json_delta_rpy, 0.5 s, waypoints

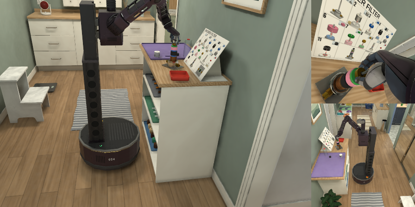R 486 -100 1036, 0 0 -100, 77 -64 0, 21, tips 14 24 104, 20 56 105, 6 58 105, -8 33 52, -17 33 46. Base. Camera -31 -1793 1463, 20 86 -46, 98 -21 5

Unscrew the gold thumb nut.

{"arm": {"position": {"x": -2.8, "y": -1.5, "z": 1.1}, "rotation": {"roll": 0.3, "pitch": 0.4, "yaw": 66.1}, "grip": 0.08, "thumb": {"thumb_x": -0.3, "thumb_y": 11.5, "thumb_z": -2.9}, "index": {"index_x": -1.0, "index_y": -5.6, "index_z": -0.7}, "middle": {"middle_x": -1.3, "middle_y": -8.5, "middle_z": -1.4}, "ring": {"ring_x": 0.1, "ring_y": -0.1, "ring_z": -3.1}, "little": {"little_x": -0.3, "little_y": 1.0, "little_z": -3.6}}, "base": {"forward": 0.0, "left": 0.1, "turn_left": 0.0}}
